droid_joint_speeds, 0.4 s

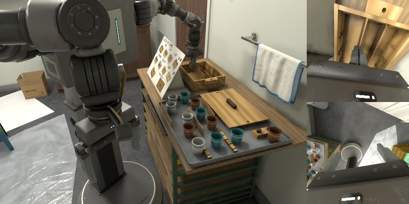R joints 113 34 -107 97 -84 18 151, 544 -275 359, 0 0 -100, 0 -100 0, 110. L joints 91 121 -125 83 -56 3 22, 27 747 99, 0 0 -100, 52 86 0, 2. Torso joints 809. Base. Camera 863 -449 718, -62 58 -53, 71 70 -7

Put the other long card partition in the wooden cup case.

[0.00, 0.00, 0.00, 0.00, 0.00, 0.00, 0.00, 0.00, 0.06, -0.02, -0.11, -0.04, 0.06, 0.00, -0.01, 1.00, 0.000, 0.000, 0.000, 0.000]
